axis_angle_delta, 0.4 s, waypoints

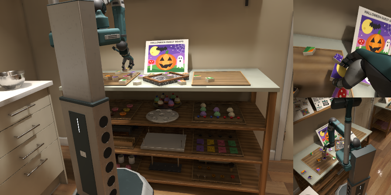R 506 207 85, 2 40 -92, 99 -15 -5, 41, tips 15 18 124, 21 74 125, 4 74 125. Base. Camera -831 -954 402, 77 56 -31, 57 -82 -6

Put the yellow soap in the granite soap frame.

position: 0.6 -16.2 -0.2; rotation: -0.06 0.00 -1.00 18.4; gripper: 2.6; thumb: 0.1 0.8 -0.1; index: 0.0 -0.5 -0.1; middle: 0.0 -0.3 -0.1
base: 0.0 0.0 0.0
